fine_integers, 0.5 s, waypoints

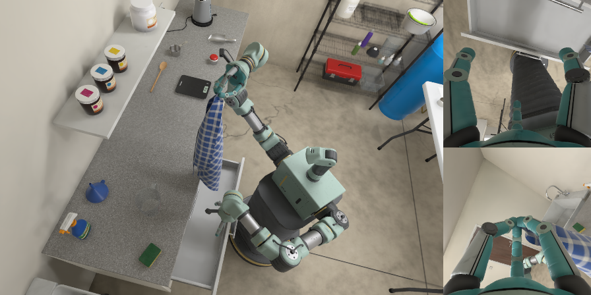R 381 -340 1656, 92 39 1, 1 0 -100, 0, tips 0 -6 147, 6 2 146, -8 5 147. L 448 -66 1080, 0 0 -100, 0 -100 0, 142, tips 0 82 147, 71 -41 147, -71 -41 147. Camera 765 154 2348, -34 -38 -86, -84 53 10
38067,-33969,165617,-13644,9074,-9168,0,0,-572,14694,577,179,14585,-845,474,14725,44805,-6634,107963,-31400,-17,34,14210,0,8202,14656,7109,-4106,14653,-7109,-4103,14653

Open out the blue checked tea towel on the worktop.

38071,-33974,165627,-13641,9073,-9168,4030,0,2311,12597,-2660,-1532,11538,2705,-1583,11516,44805,-6612,107962,-31397,-12,39,14210,0,8202,14656,7109,-4106,14652,-7109,-4103,14653
